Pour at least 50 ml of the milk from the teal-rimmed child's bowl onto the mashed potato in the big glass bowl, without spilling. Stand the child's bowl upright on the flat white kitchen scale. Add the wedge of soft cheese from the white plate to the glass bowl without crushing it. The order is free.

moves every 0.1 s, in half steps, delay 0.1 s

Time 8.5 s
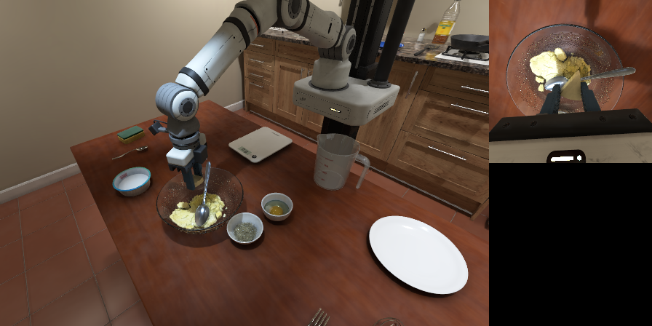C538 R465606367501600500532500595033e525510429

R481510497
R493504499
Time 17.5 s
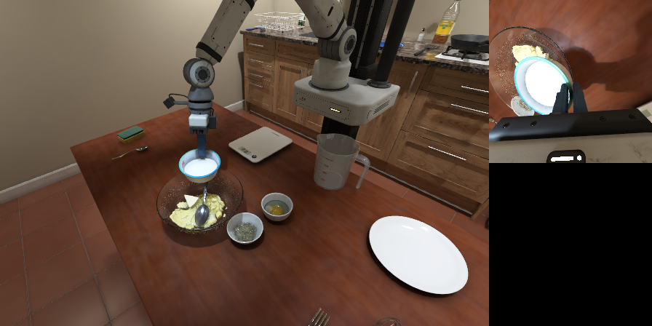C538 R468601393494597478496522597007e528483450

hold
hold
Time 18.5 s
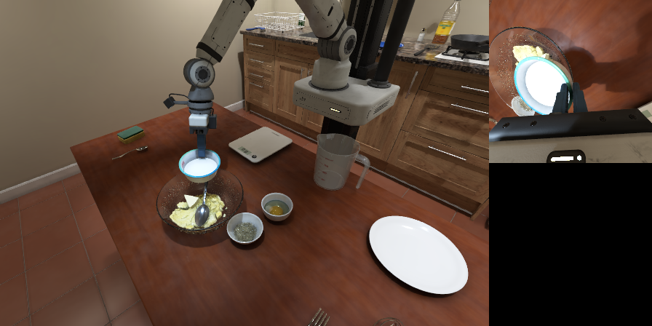C538 R468601393494597477496523597007e528483450

R499498498507500506500
R500496496515500509500
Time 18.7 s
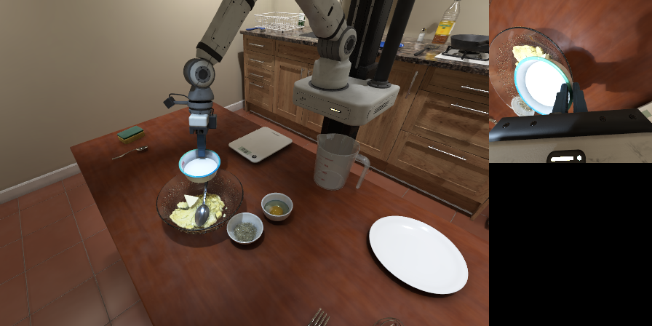C538 R468602393493597478496522598007e528483449

R500494494520500511500
R501492493523500514500
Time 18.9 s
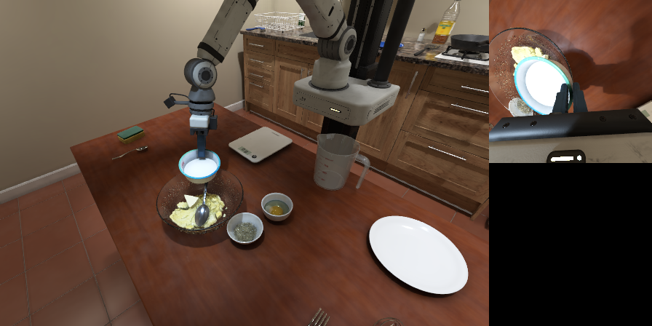C538 R468601393490598482496517598007e529483448

R501490493523500514500
R501488493521500513500
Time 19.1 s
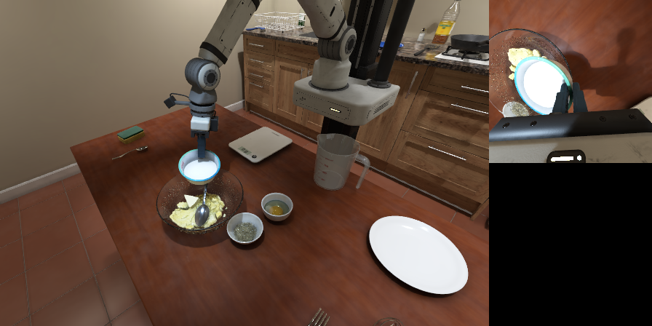C538 R468601392486598491495509599007e531484446

R500488496518502512500
R503490497517500510500
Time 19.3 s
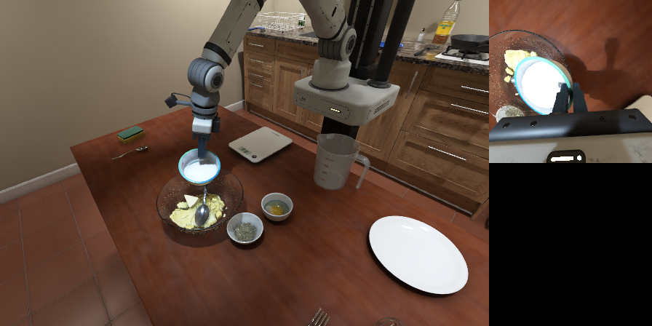C538 R468600392481598498495501600007e532484443

R503490497517500510500
R504490494517500510500
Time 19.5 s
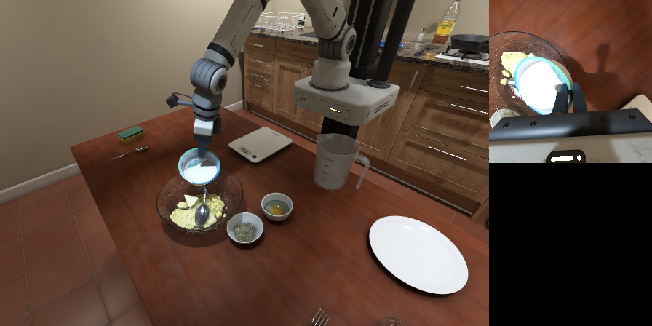C538 R468599391477597504495495600007e534484441

R504490494515500511500
R504490494515500509500
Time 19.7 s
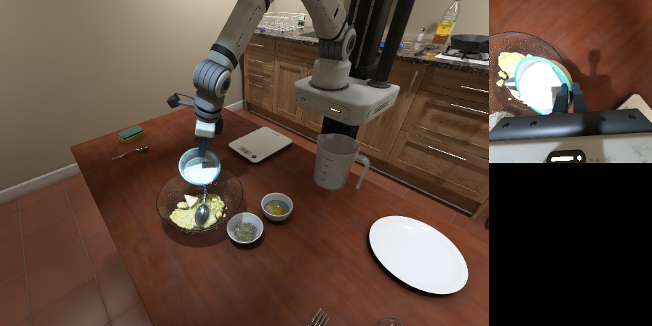C538 R469598391474596510496488599007e535485439

R504490494516500508500
R506490493517500510500
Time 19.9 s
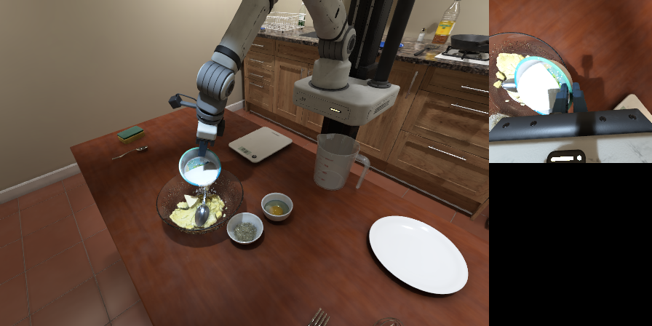C538 R469597390470594515496483598007e536486437

R505488491517500510500
R505488491515500511500
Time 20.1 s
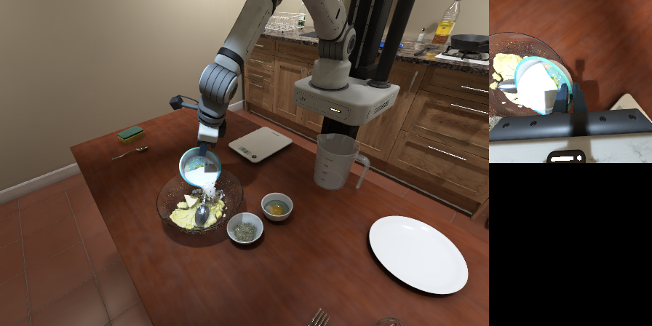C538 R469596390467592521497476597007e537487435

R505488491517500510500
R505490491517500510500
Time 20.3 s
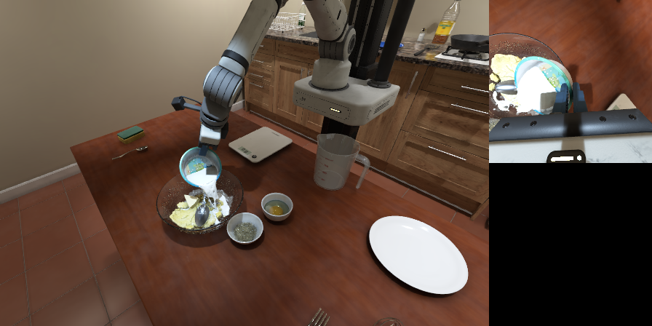C538 R470595389464589527498471596007e538489433

R507490491520500511500
R506490489521500513500
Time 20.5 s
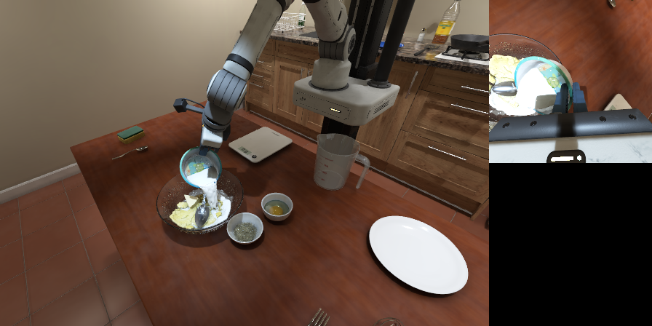C538 R470594388461586532499465594007e539490430

R509490485521500513500
R509490485523500514500
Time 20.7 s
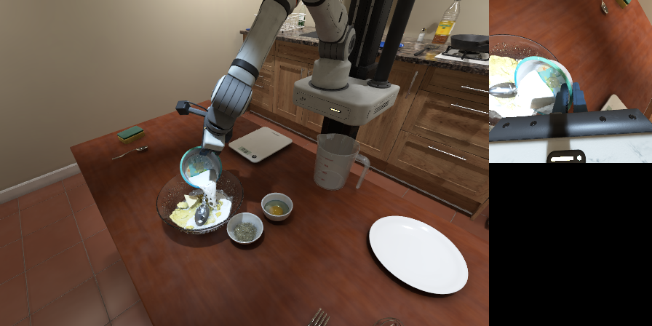C538 R471593387457582538500458591007e541493428

R510490483526500515500
R511492480527500517500
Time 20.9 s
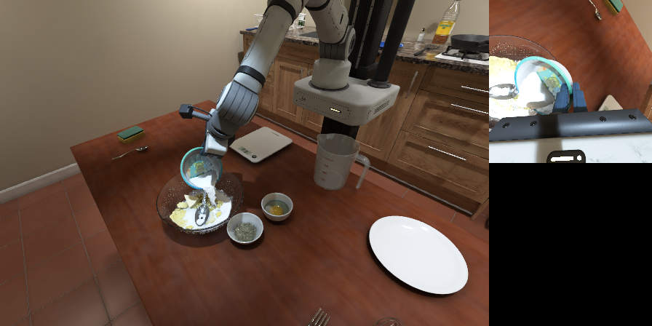C538 R472592385453577544503451587007e542496425

R513494479527500517500
R512498482526500515500
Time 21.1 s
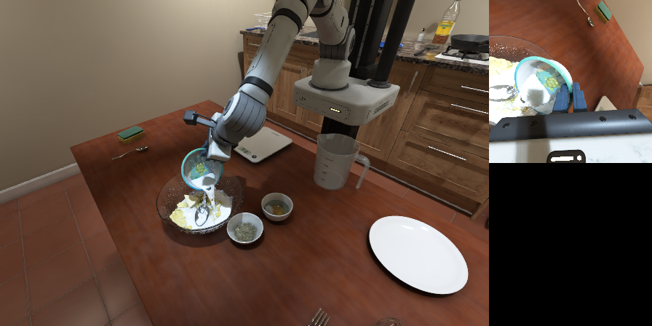C538 R473591383449569551506444582007e543500421

R510500483525500513500
R507502486520500511500
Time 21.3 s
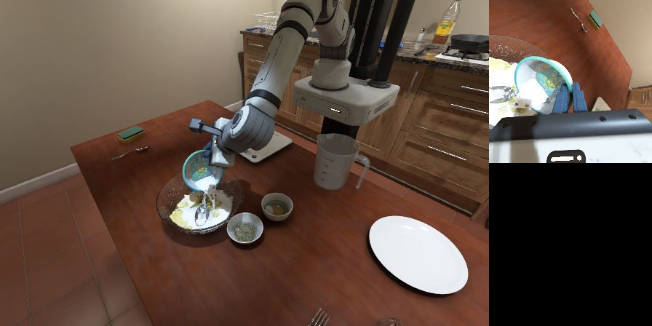C538 R474591382445561557509437577007e545505417

R505500491512500508500
R503498497506500504500
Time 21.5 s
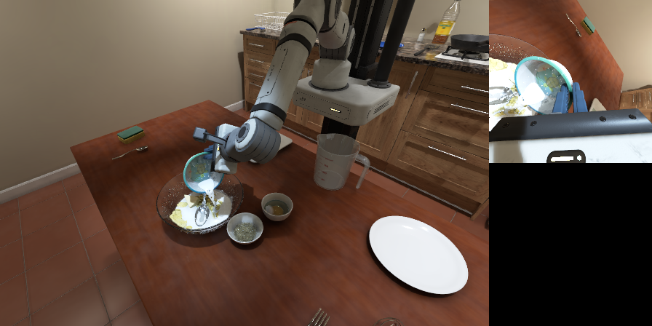C538 R475592380443554561512431572007e546510414

hold
hold
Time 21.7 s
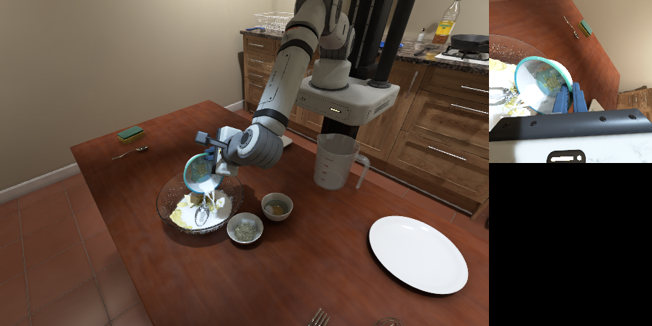C538 R475591380442552563513430570007e546512413

hold
hold
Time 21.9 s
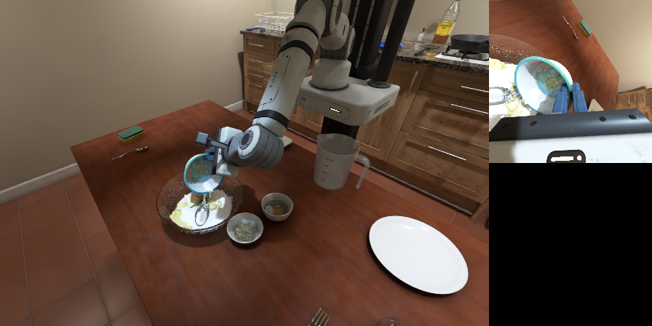C538 R476591380442552563513430570007e546512413

hold
R500500500
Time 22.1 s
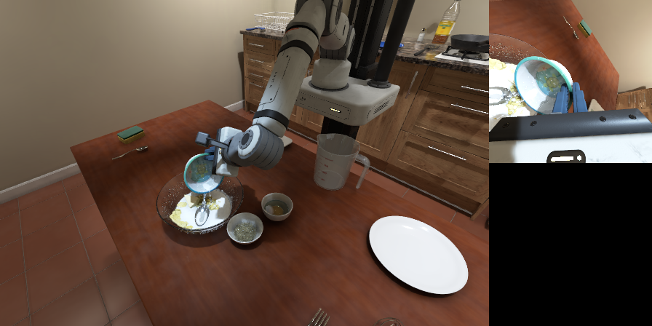C538 R476591380442552563513430570007e546512413

hold
hold
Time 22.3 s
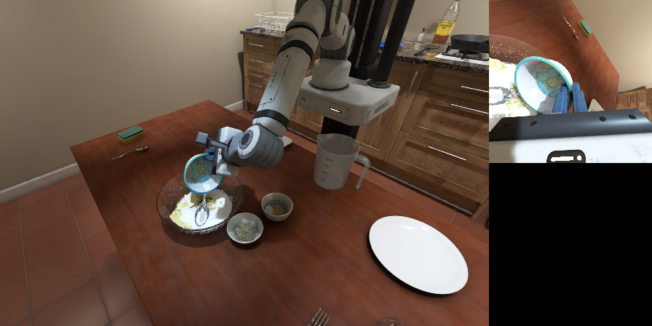C538 R476591380442552563513430570007e546512413

hold
hold
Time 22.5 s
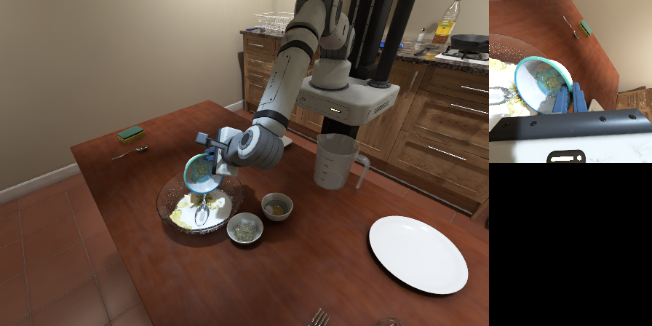C538 R476592379442552563513430570007e546512413

hold
hold
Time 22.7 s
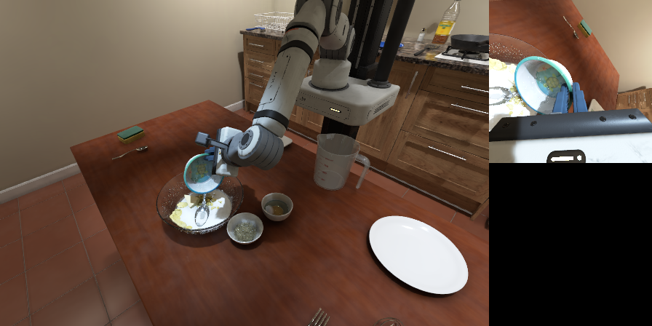C538 R476592379442552563513430570007e546512413

R500498500
R501492502497498497500
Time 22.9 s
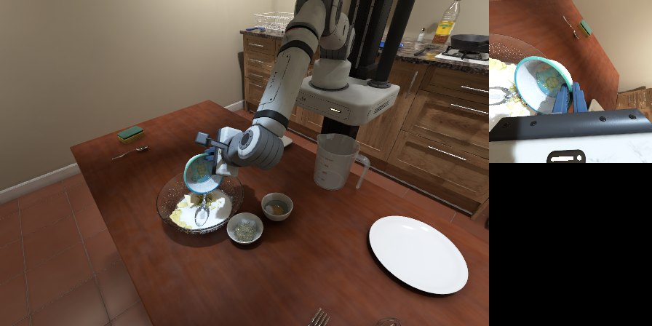C538 R476592379442552563513430570007e546512413

R503484507491494493500
R508478520482490488500
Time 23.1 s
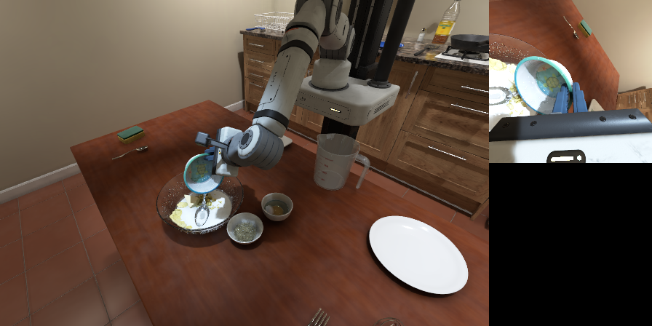C538 R476591379442553562512430570007e546512414

R515478535478486483500
R519482546474484478500
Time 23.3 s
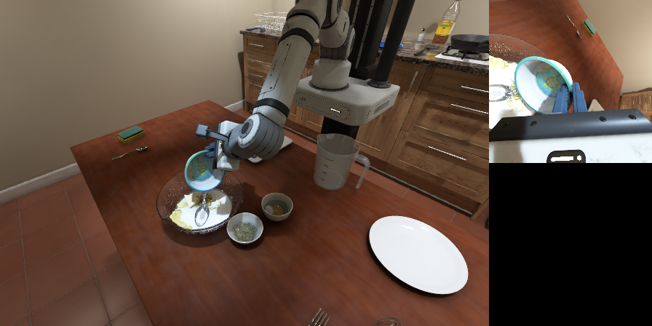C538 R476589381442558557507434574007e547504417

R524488553473482477500
R526492557472482475500
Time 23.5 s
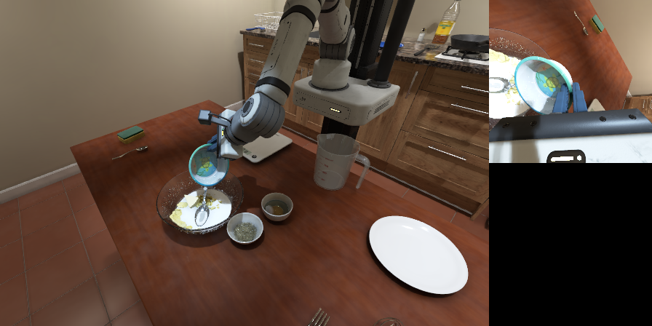C538 R478587385444567549498440580007e548493423

R529496559472482475500
R530498561472482475500
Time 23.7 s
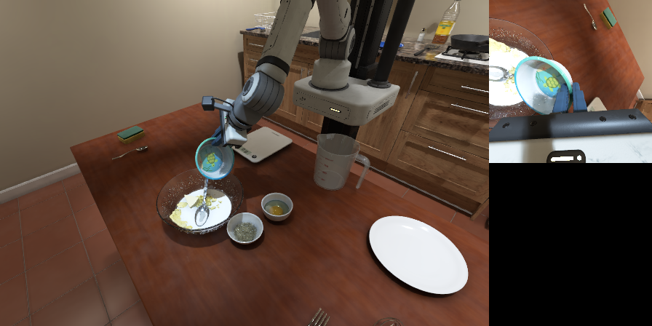C538 R480587391447575538488449585007e549483430

R530498563474482474500
R529498566476482473500
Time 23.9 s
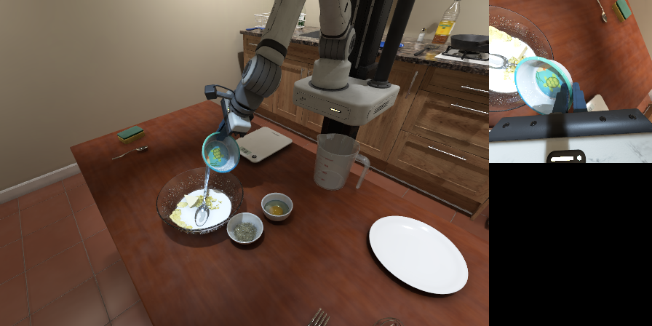C538 R483587397451583527478459588007e550475438

R530500568477482471500
R534502571477482471500
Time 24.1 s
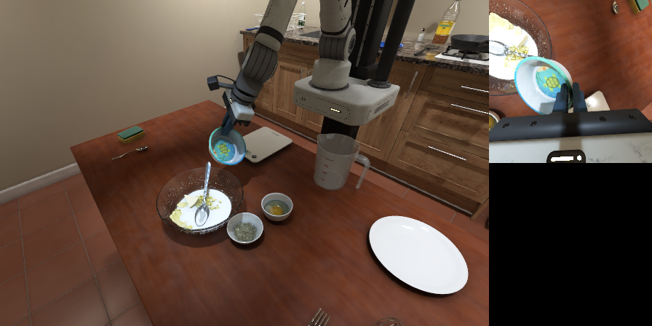C538 R486587404458589517469469590007e551469446

R535500574477482471500
R537500578479482470500
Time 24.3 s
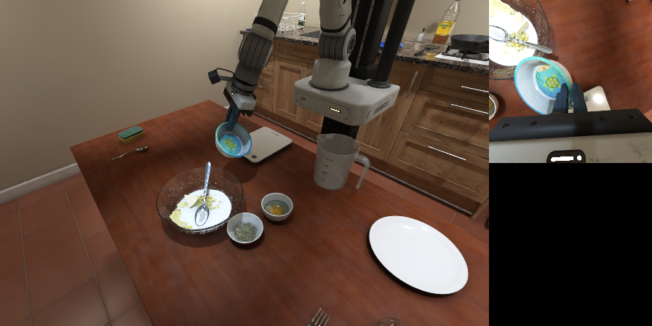C538 R489587411467594507461480590007e551464454

R536502582479480470500
R539506588481480469500
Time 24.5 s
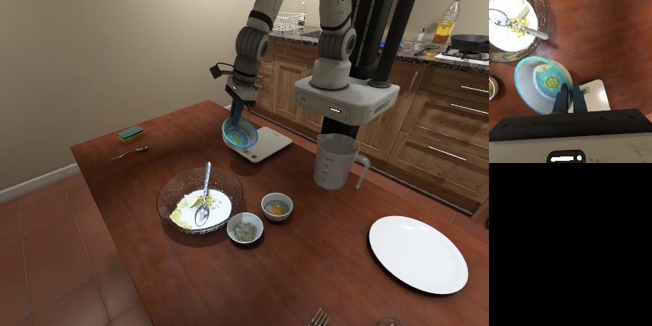C538 R493587419477597498454491588007e552460462

R542510595483480468500
R545520598483482468500
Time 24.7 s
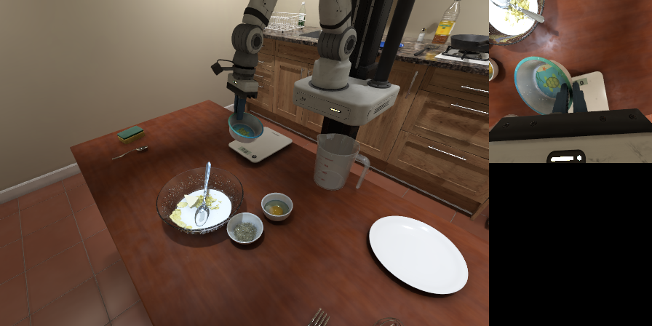C538 R496587427487599490447502585007e551458469

R547534597483482470500
R543550595486484471500
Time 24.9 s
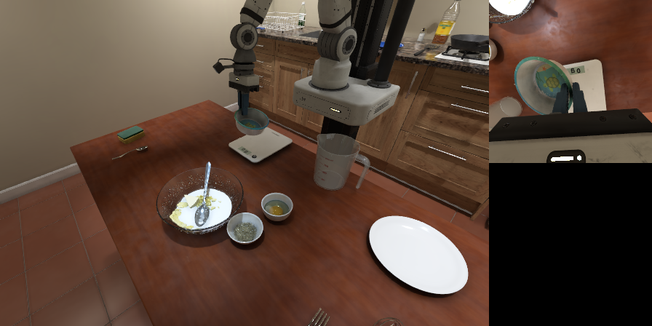C538 R501589437499599483443513581007e550457475

R539566588487484475500
R532584573492488480500
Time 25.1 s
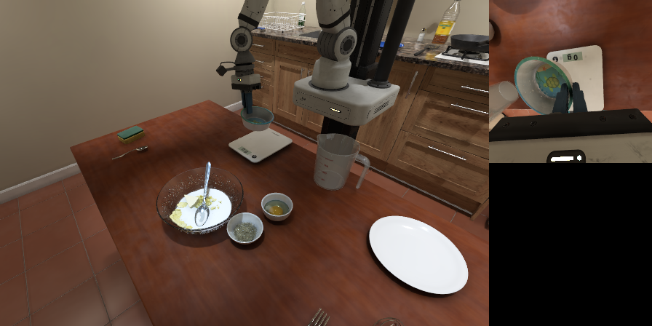C538 R505594447510597478440524577007e545458479

R526594557494490485500
R517590536
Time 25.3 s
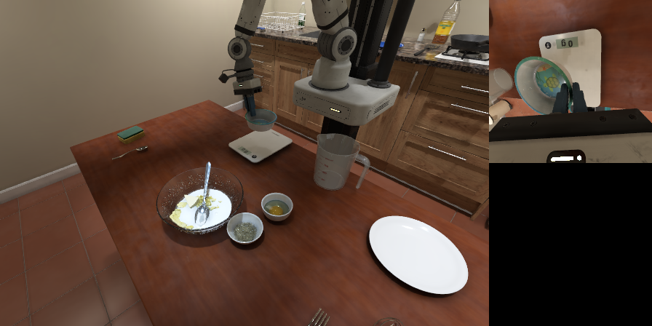C538 R508602455518595475439531573007e537462481

R508578520
R504560509
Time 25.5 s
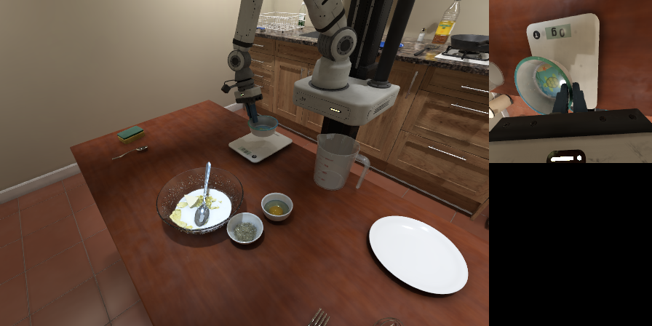C538 R510611459522594474439534571007e528469482

R502544506500500500500
R501528502
